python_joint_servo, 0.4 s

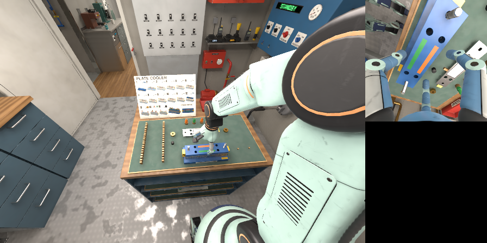R joints -8 14 127 -1 36 7, 373 50 115, 0 0 -100, 100 2 0, 91, tips 0 -53 147, 47 27 147, -47 27 146. Torso joints 321. Base. Head -5 49. Camera 47 204 680, 66 -5 -75, -8 -100 0
arm.servo_j([-0.134, 0.238, 2.209, -0.014, 0.629, 0.130])
arm.gripper.move(0.091)
arm.move_thumb(0.000, -0.053, 0.147)
arm.move_index(0.047, 0.027, 0.147)
arm.move_middle(-0.047, 0.027, 0.146)
torso.move(0.321)
base.move(0.000, 0.000, 0.000)
head.move(-0.080, 0.849)

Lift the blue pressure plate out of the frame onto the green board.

arm.servo_j([-0.132, 0.293, 2.232, -0.016, 0.547, 0.129])
arm.gripper.move(0.092)
arm.move_thumb(0.000, -0.054, 0.147)
arm.move_middle(-0.046, 0.027, 0.147)
